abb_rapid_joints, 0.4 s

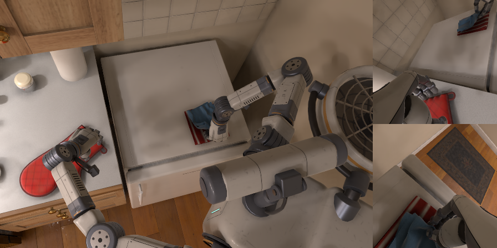R joints 25 90 -70 131 68 -56 -95, 211 -310 45, 36 -29 -89, -67 58 -46, 0, tips 16 37 125, 22 52 126, 4 51 126, -13 47 122, -28 49 110. L joints 75 18 -75 48 105 -70 -65, 541 36 155, 0 1 -100, -5 100 1, 48, tips 15 -16 124, 21 -78 125, 4 -79 126, -13 -79 121, -28 -81 109. Torso joints 681. Camera 228 232 1252, 7 -38 -92, -86 -48 14
T_ROB_R: MoveAbsJ [24.5,90.3,-70.2,130.5,67.9,-56.5,-95.3], vmax, fine, tool0;
T_ROB_R: g_MoveTo 0.0;
T_ROB_R: Set_thumb [15.9,37.3,125.1];
T_ROB_R: Set_index [21.9,51.9,126.1];
T_ROB_R: Set_middle [3.7,50.8,125.5];
T_ROB_R: Set_ring [-12.9,47.0,121.8];
T_ROB_R: Set_little [-28.1,49.4,109.6];
T_ROB_L: MoveAbsJ [74.8,17.8,-75.1,48.4,105.2,-69.9,-64.5], vmax, fine, tool0;
T_ROB_L: g_MoveTo 47.9;
T_ROB_L: Set_thumb [14.7,-15.6,124.1];
T_ROB_L: Set_index [21.1,-78.2,125.1];
T_ROB_L: Set_middle [4.0,-78.7,125.6];
T_ROB_L: Set_ring [-12.7,-78.6,121.2];
T_ROB_L: Set_little [-27.6,-80.7,108.9];
Set_torso [680.6];

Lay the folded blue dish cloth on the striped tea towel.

T_ROB_R: MoveAbsJ [23.2,90.0,-71.4,133.2,63.9,-56.2,-91.3], vmax, fine, tool0;
T_ROB_R: Set_thumb [16.8,55.0,119.0];
T_ROB_R: Set_index [20.4,41.9,122.4];
T_ROB_R: Set_middle [4.4,46.1,123.4];
T_ROB_R: Set_ring [-12.9,47.2,121.8];
T_ROB_R: Set_little [-28.0,49.4,109.6];
T_ROB_L: Set_thumb [14.6,-15.7,124.1];
T_ROB_L: Set_little [-27.5,-80.9,108.7];
